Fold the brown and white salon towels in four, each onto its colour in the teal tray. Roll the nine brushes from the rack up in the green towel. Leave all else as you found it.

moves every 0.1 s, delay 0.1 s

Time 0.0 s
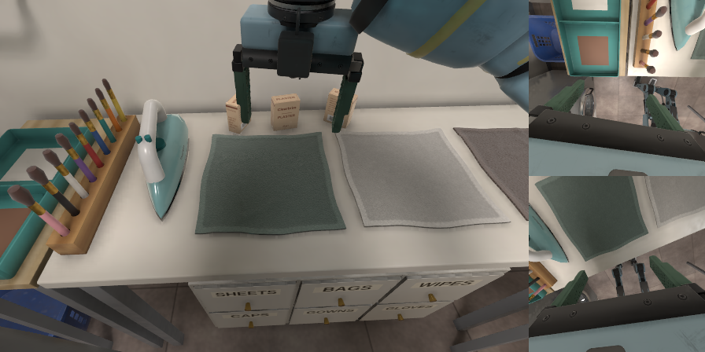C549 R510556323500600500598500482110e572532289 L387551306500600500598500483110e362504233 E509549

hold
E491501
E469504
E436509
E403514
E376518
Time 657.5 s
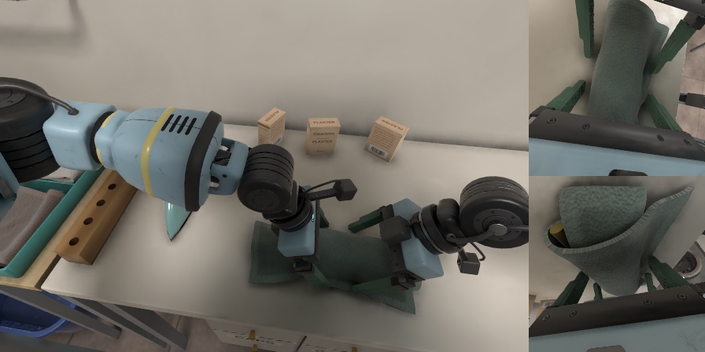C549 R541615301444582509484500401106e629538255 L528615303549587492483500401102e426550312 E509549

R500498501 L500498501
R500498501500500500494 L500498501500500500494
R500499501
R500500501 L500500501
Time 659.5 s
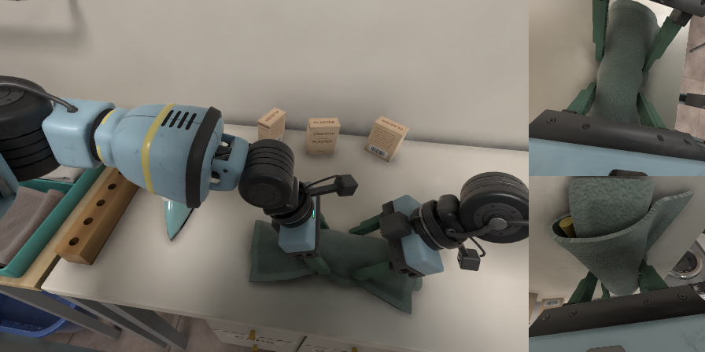C549 R541614302444582510484500401070e629538255 L528614304549587492484500401070e426549312 E509549

hold
R500500500500500500495 L500500500500500500495
hold
R500499500
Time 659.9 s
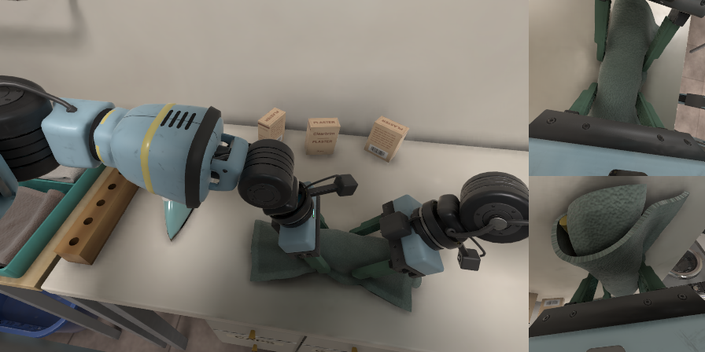C549 R541614302444582510484501401066e629538255 L528614304549587492484500401065e426549312 E509549

hold
R500500500500500500497 L500500500500500500497
hold
R500500500
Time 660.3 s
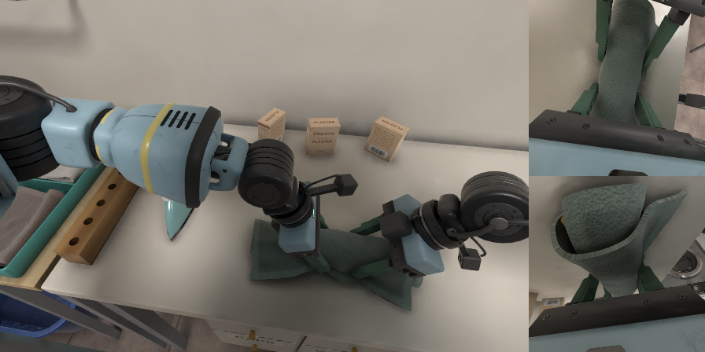C549 R541613302444582510484501401063e629537255 L528613304549587492484500401063e426549312 E509549

L501500501
R500500500500500500497 L501499501500500500497
L500499500
R500500500
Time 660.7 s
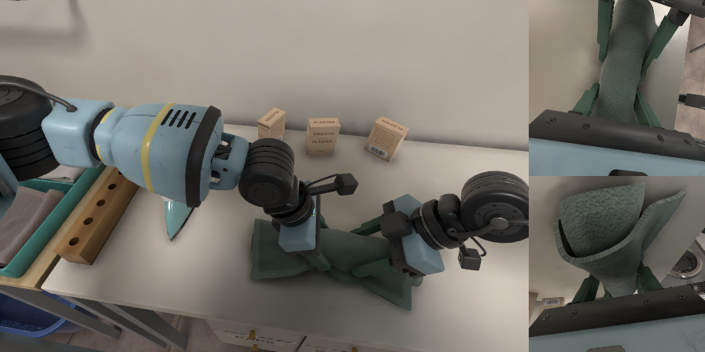C549 R541613302444582510484501401061e629537255 L528613304549587492484500401060e426549312 E509549

hold
R500500500500500500496 L500500500500500500497
hold
R500499501
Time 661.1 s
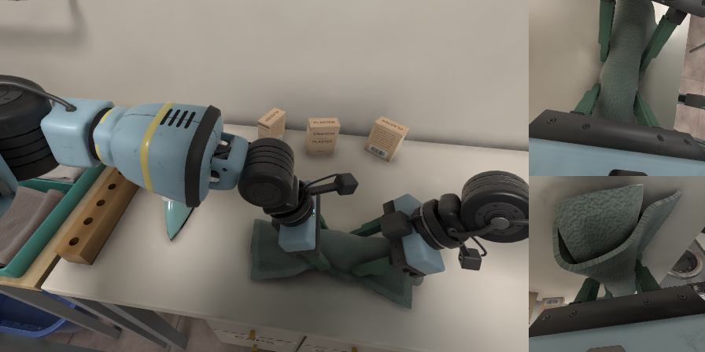C549 R541613302444582510484501401057e629537255 L528613304549587492484500401057e426549312 E509549

hold
R500500500
R500500500500500500497 L500499500500500500497
hold
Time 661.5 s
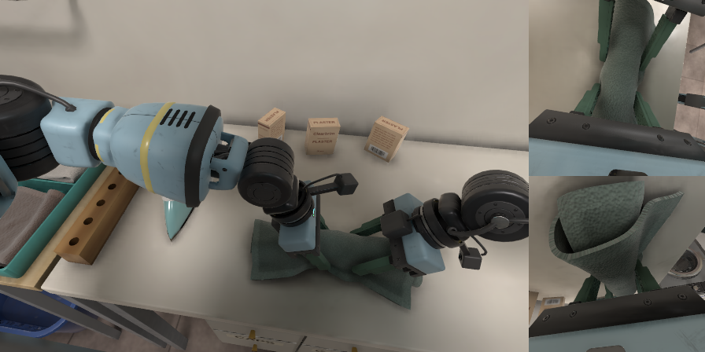C549 R541613302444582510484501401057e629537255 L528613304549587492484500401057e426549312 E509549

hold
hold
R500500499
R500499499500500500497 L500500500500500500497
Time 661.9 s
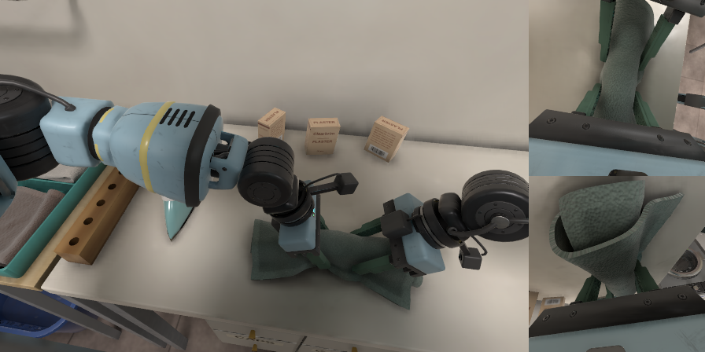C549 R541613302444582510483501401054e629537255 L528613304549587492484500401054e426549312 E509549

R500499500500500500508 L500500500500500500496
hold
R500500500500500500497
hold
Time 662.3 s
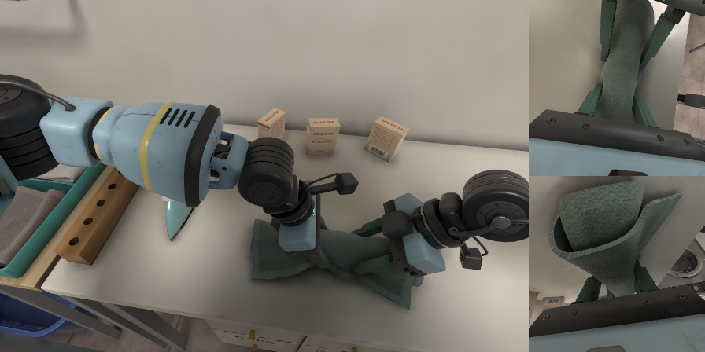C549 R541613302444582510483501401053e629537254 L528613304549587492484500401050e426549312 E509549

hold
L500500500500500500497
L500499500500500500496
R500500500499500500497
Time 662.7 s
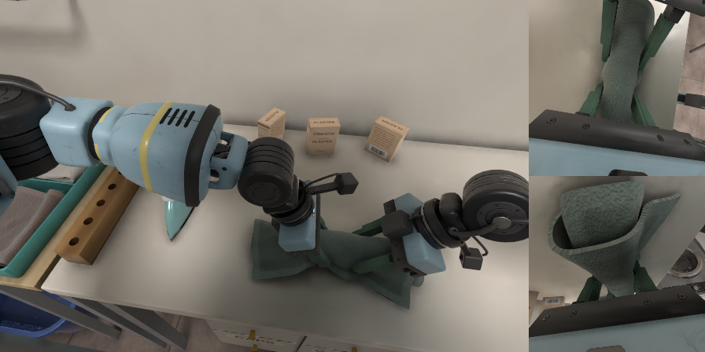C549 R541613302444582510483501401050e629537254 L528613304549587492484500401048e426549312 E509549

R500500500499500500496
R500500500
hold
L500500501500500500497
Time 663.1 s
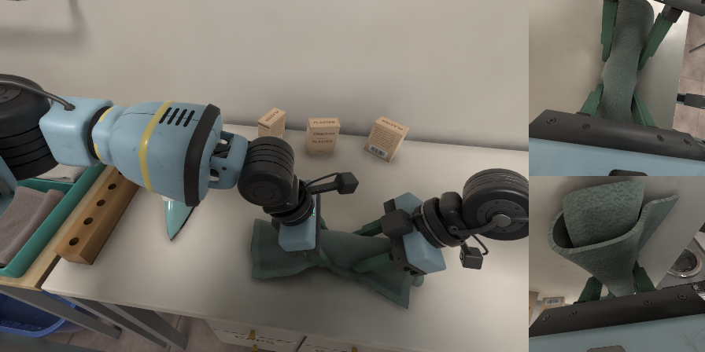C549 R541612302444583509483500401048e629537254 L528612304549587492484500401047e426549312 E509549

L500499501500500500508
hold
hold
L500500500500500500497
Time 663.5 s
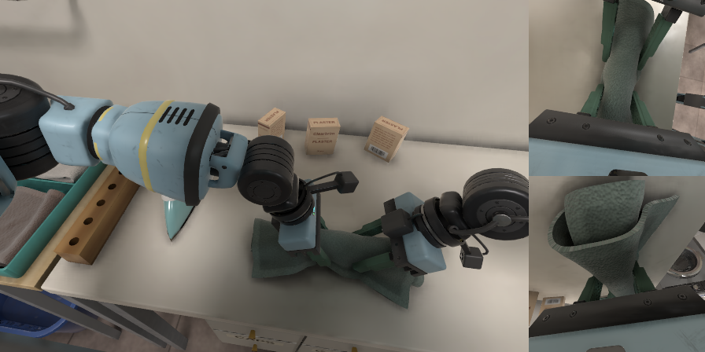C549 R541612302444582509483500401048e629537254 L528612304549587491484499401045e426549312 E509549

R500500500 L500500500500500500496
L500500500501500500490
hold
R500501499500499500497 L500501500500500500508
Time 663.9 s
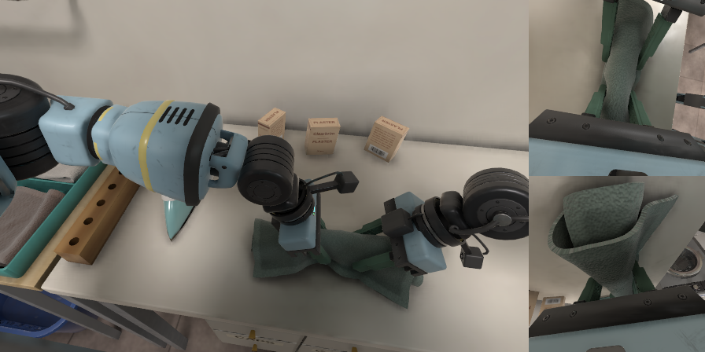C549 R541612302444582510483500401047e629537254 L528612304549587492484500401035e426549312 E509549

hold
R500500500500500500497
hold
hold
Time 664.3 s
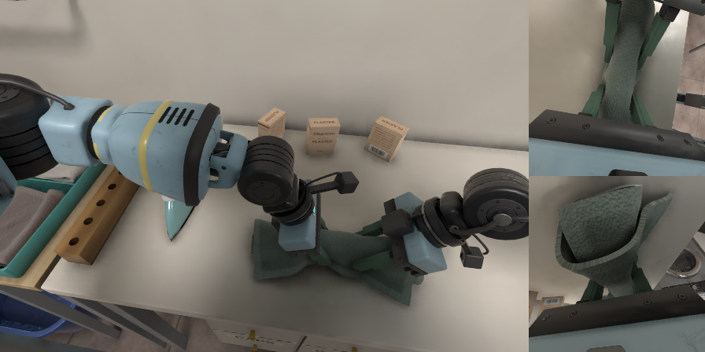C549 R541612302444582509484500401042e629537254 L528612304549587492484500401043e426549312 E509549

R500501500500500500497 L500500500500500500497
L500500500500500500496
hold
hold
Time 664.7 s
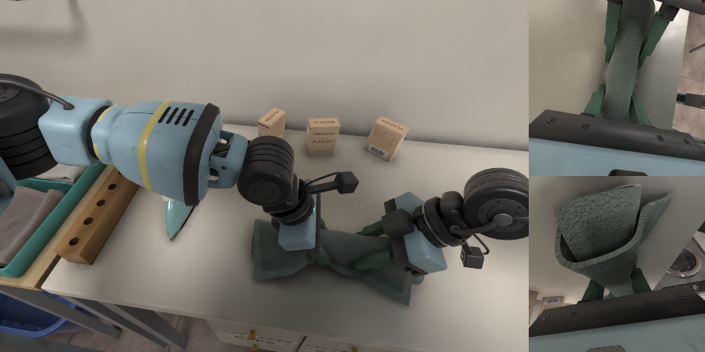C549 R541612302444582509484500401040e629537254 L528612304549587492484500401039e426549312 E509549

R500501500500500500497 L500500500500500500497
R500501500500500500496 L500500500500500500496
hold
R500501501
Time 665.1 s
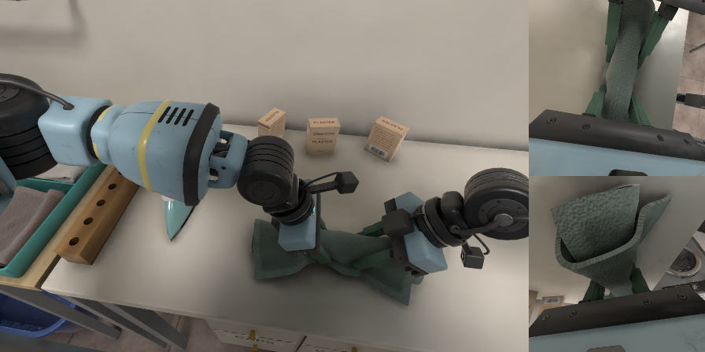C549 R541612302444582509484500401037e629537254 L528612304549587492484500401037e426549312 E509549

hold
hold
L501500500
hold
hold
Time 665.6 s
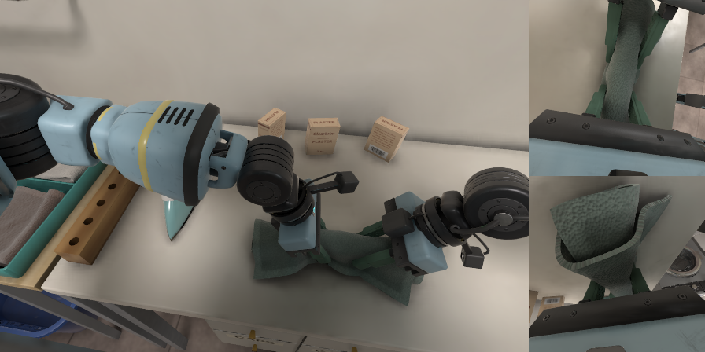C549 R541612302444582509484500401037e629537254 L528612304549587492484500401037e426549312 E509549

L500500500
hold
R500500500
L500500501
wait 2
